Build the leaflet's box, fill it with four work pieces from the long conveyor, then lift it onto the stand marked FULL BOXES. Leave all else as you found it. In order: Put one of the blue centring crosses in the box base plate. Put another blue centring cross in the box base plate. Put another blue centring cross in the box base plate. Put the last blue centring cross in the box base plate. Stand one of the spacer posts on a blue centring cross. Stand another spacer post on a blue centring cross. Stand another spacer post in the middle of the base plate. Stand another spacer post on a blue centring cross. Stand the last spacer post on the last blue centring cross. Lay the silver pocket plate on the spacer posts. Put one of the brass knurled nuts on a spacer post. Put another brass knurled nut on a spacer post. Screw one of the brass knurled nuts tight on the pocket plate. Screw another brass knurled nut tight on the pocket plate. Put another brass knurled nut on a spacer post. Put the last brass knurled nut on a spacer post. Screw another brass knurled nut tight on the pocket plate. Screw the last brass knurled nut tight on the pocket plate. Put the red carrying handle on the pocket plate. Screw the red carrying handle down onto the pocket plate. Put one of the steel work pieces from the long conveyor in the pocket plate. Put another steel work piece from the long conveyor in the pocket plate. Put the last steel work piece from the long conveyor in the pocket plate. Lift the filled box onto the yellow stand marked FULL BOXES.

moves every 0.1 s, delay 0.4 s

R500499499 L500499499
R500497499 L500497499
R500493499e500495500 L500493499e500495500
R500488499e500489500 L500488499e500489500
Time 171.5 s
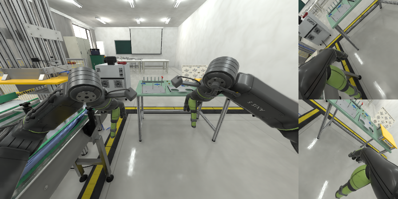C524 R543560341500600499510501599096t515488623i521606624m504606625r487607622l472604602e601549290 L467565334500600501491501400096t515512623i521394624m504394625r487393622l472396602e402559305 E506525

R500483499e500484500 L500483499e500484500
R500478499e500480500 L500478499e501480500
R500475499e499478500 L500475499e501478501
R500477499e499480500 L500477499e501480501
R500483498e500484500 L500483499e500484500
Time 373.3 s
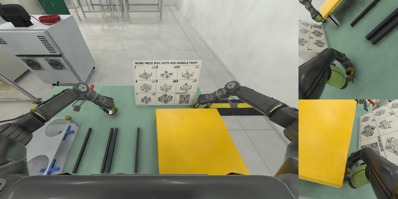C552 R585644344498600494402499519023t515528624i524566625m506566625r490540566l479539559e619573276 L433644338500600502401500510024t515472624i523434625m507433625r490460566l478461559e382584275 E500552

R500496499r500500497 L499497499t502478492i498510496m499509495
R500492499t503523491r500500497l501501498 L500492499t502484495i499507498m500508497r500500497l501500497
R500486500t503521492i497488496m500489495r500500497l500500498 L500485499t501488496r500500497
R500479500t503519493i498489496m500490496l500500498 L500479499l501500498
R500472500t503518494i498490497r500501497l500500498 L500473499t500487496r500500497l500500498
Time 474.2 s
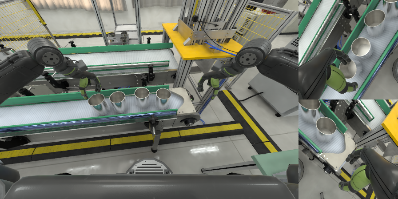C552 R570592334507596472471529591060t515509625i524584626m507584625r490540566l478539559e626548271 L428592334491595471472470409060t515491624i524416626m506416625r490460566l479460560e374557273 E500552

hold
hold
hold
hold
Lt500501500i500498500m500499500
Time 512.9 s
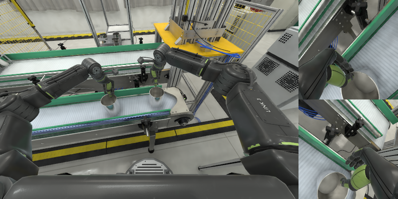C552 R507611375504596474479527594041t515519624i521574625m504575625r487575622l472577609e569556314 L437623358501592462494462408000t515466624i521451625m505451624r487452622l473451609e390569292 E500552

Li500494500m499490500r500492499l500492500
Lt500500501l500497500
Lm499498500
hold
hold
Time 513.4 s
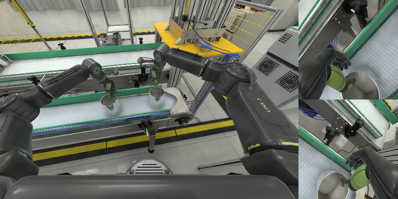C552 R507611375504596474479527594041t515519624i521574625m504575625r487575622l472577609e569556314 L437623358500592461494461408039t515481624i521426625m505429626r487426622l473425609e390569292 E500552

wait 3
R501498499 L500499500
hold
L501499499
R501499499
hold
R501501499
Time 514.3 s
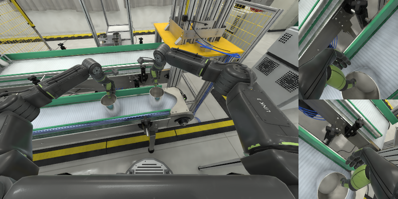C552 R507611375504596474479527594041t515519624i521574625m504575625r487575622l472577609e569556314 L436623358500592461494461408041t515481625i521425626m504426625r487425621l473423609e390569292 E500552

R501508499 L501500500502500500500
R501516500 L502501500504500500500
R501520500499500501500 L503502500504500501500
R501519499 L503502500503500501500
R502518498 L503503501504500500500
R501518498501500500500 L503503500504500500500
R501515499 L502502500504500501500
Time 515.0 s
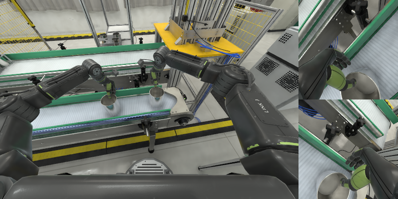C552 R507616376504596474479527594041t515519624i521574625m504575625r487575622l472577609e568559314 L437624359500593464494465407041t515481625i521425626m504426625r487425621l473423609e390570291 E500552

R501510499 L502502500503499501500
R502506499 L502501499502500500500
hold
Rm500504501 L501499500
Rt500505500i500495500m500498501r500495500l500495500 Lt500494500i500505500m500505500r500505500l500504500
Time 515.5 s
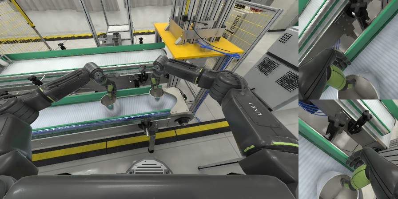C552 R507625376504596473479527594040t515519624i521574625m504574625r487575622l472577609e567564314 L438626360499596471495471404041t515481625i521425626m504426625r487425621l473423609e389571290 E500552

Rm500497501
Rt500505500i500495500r500495500l501495500 Lt500494500i500506500m500505500r500505500l500504500
Rt500504500i500495500m500497501r500495500l501495500 Lt500495500i500506500m500505500r500505500l500505500
Rt500504500i500495500m500497501r500495500l500495500 Lt500495500i500506500m500505500r500505500
Rt500504500i500495500m500496501r500495500l500495500 Lt500500499i500506500m500505500r500505500l500505500
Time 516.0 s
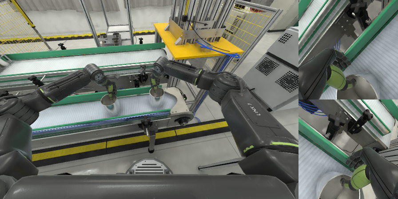C552 R507626376504596474479526594034t515521624i521572625m504568624r487572622l472574609e567565314 L438627360499596472495472404035t515478625i521428626m504429625r487428622l473425609e389571290 E500552

R501500498t500499500i500495500m500496500r500495500l500495500 Lt500501500i500506500m500505500r500505500l500505500
Ri500495500m500495500r500495500l500494500 Li500506500m500505500r500505500l500505500
Ri500495500m500495500r500495500l500495500 Li500506500m500505500r500505500l500505500
Ri500495500m500495500r500495500l500494500 Li500506500m500505500r500505500l500506500
Ri500495500m500495500r500495500l500494500 Li500506500m500505500r500505500l500505500
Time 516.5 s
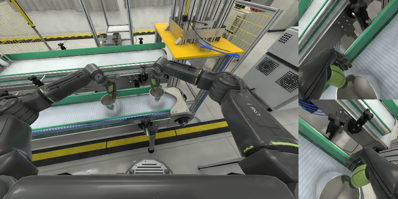C552 R507627376504596474479526594023t515526625i521565625m504563625r487565622l472567609e567565314 L438627360499596472495472404023t515473625i521436626m504436625r487435622l473431609e389571290 E500552

Ri500494500m500495500r500495500l500494500 Li500506500m500506500r500505500l500506500
Ri500494500m500495500r500495500l500495500 Lm500506500r500505500l500506500
Rt500505499i500498499m500499499r500495500 Lt500492498i500504498m500501499r500505500l500506500
Rt501516497i499494497m500497498r500497500 Lt501482496i500508497m500502498r500507500l500505500
Rt500508500i500498500m500499500 Lt502473492i499512495m500504497l500506500
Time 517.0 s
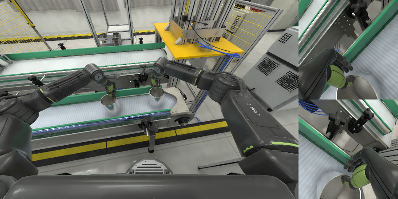C552 R507627376504596473479527594017t515524625i521557626m504556625r487557622l472558609e567565314 L438627360499596472495472404016t515475625i521445626m504444626r487443622l472440609e389571290 E500552

Rt500508499i500498500m500499500r500496500l500496500 Lt503470488i499513494m501506497
Rt501515495i500493497m500497499 Lt503475490
Rt503525489i499488493m500494496 Lt504475489i499516492m500505498
Rt503525489i499489494m500495497
Rt503524490i498486494m500494497
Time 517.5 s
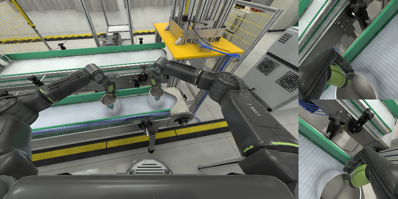C552 R507627376504596473479527594004t515531624i521550624m504550624r487551622l472553609e567565314 L438627360499596472495472404000t515466623i521453624m504450624r487452622l472449610e389571290 E500552

hold
Rm501493497
Rt502517494i498490495m501495498
R502496499t502516495i498490496m501496499 L501496499
R502494499 L501493499
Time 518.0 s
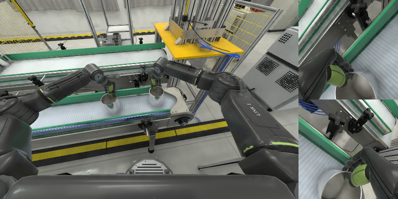C552 R507627376504596473479527594000t515536623i523548624m504549623r487547622l472549610e567565314 L438627360500596472495472404000t515465623i521453624m504452623r487453622l472452610e389571290 E500552

R501490499t503518494i499489495m501495498 L501490499
R501487499t503521492i500487494m501494497 L501486499
R501483498t503523490i500486493m501493496 L501482499
R500482497t503524489i498484492 L501481499
R500486498m500492495 L501484499
R501490499
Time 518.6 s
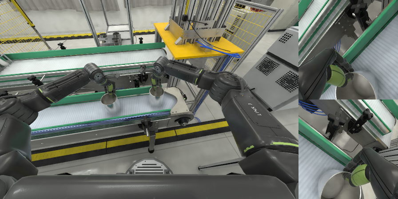C552 R508625375504596473479527594000t515535624i519548625m504549625r487547622l472549610e568564313 L438626360499596472495472404000t515464623i521453625m504451624r487453622l472452610e389571289 E500552

Re496495501
R501496499498500499500
hold
L501496498498499501500t503476490i497518491m501506497
R501496498
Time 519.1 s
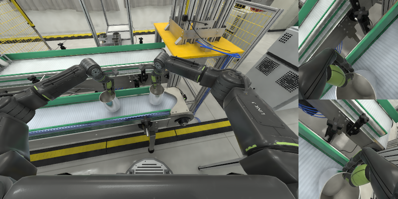C552 R507620375504597474479526594000t516536623i522548625m505549625r487547622l472549610e569562313 L438620360500596473495473404000t515464623i521452625m503451624r487453622l472452610e388569289 E500552

L501496499499500500500
hold
hold
R501481499 L501481498
R501466499 L501466498
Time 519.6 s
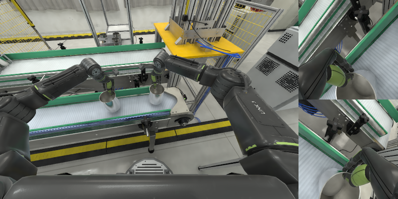C552 R507620375504596473479527594000t516536623i522548625m504549625r487547622l472549610e568561314 L438620360499596472496472404000t515464623i522452625m504451624r487453622l472452610e388569290 E500552

R501455499t503523491 L502455499
R502454497 L502453499
R502452498e497476501 L502452499e504480508
R502453499e495475501 L501452499e504478509
R501453499e492477499 L501453499
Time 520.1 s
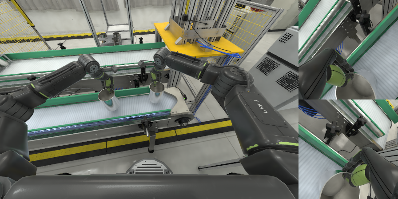C552 R507611375504596473479527594000t516536623i522549625m504549625r487547622l472549610e569556314 L438611360500596472495472404000t515464623i522452625m504450624r487453622l472452610e388565290 E500552

R500454498e490479499 L501454499
R501457498e490480499 L501458498
R501465499i497483491m500491495e490483498 L502464498
R502480499e492491499 L501479499t504477491m501507496
Re495498500 L501491499
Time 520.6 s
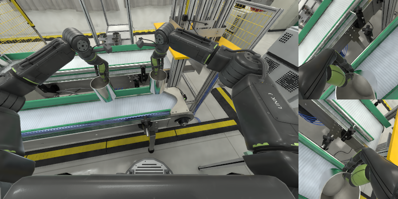C552 R508589375504596474479527594000t516536623i522548625m504549625r487547622l472549610e568545314 L438589360500596472495472404000t515464623i522453625m504451624r487453622l472452610e389556293 E500552

R501496498
hold
hold
hold
L501496497
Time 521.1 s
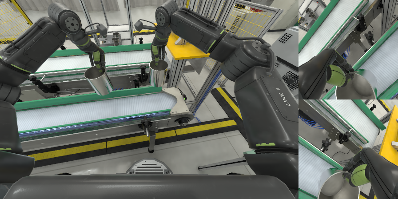C552 R507577375504596473479527594000t516535623i521549625m502548624r487547622l472549610e566539314 L438577360500596472495472404000t515464623i522453625m504451624r487453622l472452610e391550295 E500552

R502496497 Li497519490
hold
hold
Rt502523491m503492495
hold
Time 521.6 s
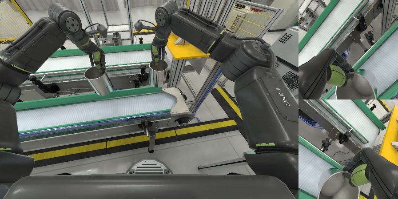C552 R507577375504596473479527594000t516535623i521549625m502548624r487547622l472549610e566539314 L438577360500596472495472404000t515464623i522452625m504451624r487453622l472452610e391551294 E500552

B500499498
Rm499493496 B500497493
L502496498 B499493486
B499489479
B498484471
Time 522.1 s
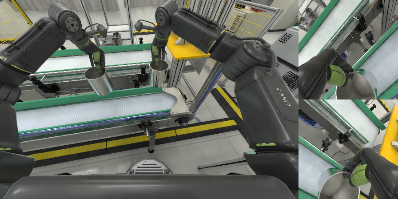C552 R508577375504596473479527594000t516535624i521548625m506548624r487547622l472549610e567539313 L438577359500596472495472404000t515464623i521453625m504451624r487453622l472452610e391551294 E500552

B498481464
L503496498 B497478457
B497475451
B496471445
B495468439
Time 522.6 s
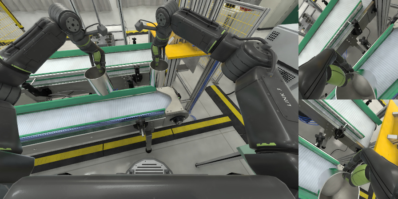C552 R508577375504596473479527594000t516535624i521548625m505548624r487547622l472549610e568539313 L439577359500596472495472404000t515464623i521453625m504451624r487453622l472452610e392550294 E500552

B495466434
B495464430
B494462426
B493460423
B493459421
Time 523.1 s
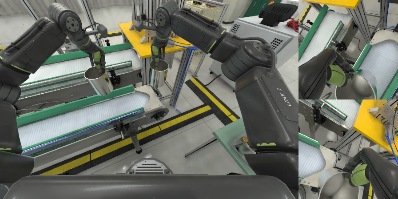C552 R508577375504596473479527594000t516535624i521548625m505548624r487547622l472549610e568539313 L438577359500596472495472404000t515464623i521453625m504451624r487453622l472452610e392550294 E500552

B493458418
B493458417
B493457416
B493457417
B493457416
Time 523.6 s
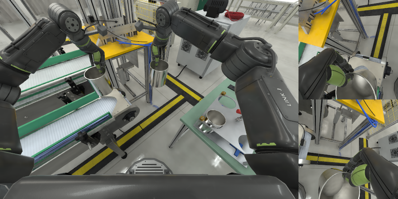C552 R508577374504596473479527594000t516535624i521548625m505548624r487547622l472549610e567539313 L438577359500596472495472404000t515464623i521453625m504451624r487453622l472452610e391550294 E500552

B493458418
B493459420
B494461423
B494462426
R500496498 B494464430
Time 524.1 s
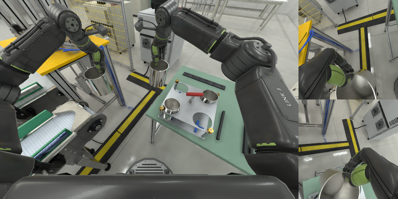C552 R508577374504596473479527594000t516535624i521548625m505548624r487547622l472549610e572539310 L438577359500596472495472404000t515464623i521453625m504451624r487453622l472452610e395550297 E500552

B495467436
Lt505477491i498520490m501508496 B496469440
B496472446
B496475451
B497478458
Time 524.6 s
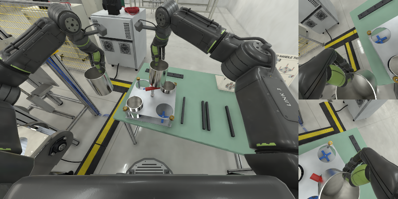C552 R507577375504596473479527594000t516535624i521548625m505548624r487547622l472549610e566539313 L438577359500596472495472404000t515464623i521453625m504451624r487453622l472452610e390551294 E500552

B498482465
B499486472
B499489479
B499493486
hold
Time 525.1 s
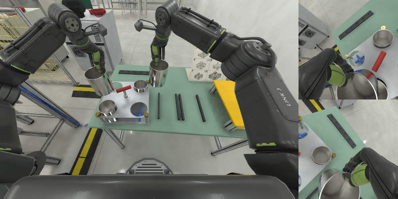C552 R507577375504596473479527594000t516535624i521548625m505548624r487547622l472549610e566539313 L438577359500596472495472404000t515465624i520453624m505451624r487453622l472452610e390551294 E500552

hold
hold
hold
Rt501522491i498483491
hold
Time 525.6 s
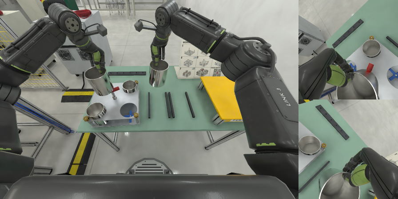C552 R507577375504596473479527594000t516535624i521548625m505548624r487547622l472549610e566539313 L438577359499596472495472404000t515465624i520453624m505452624r487453622l472452610e390551294 E500552

hold
hold
hold
R491501490498501500500 L496493507499502501500
R481506482498502500500 L491489518498505501500
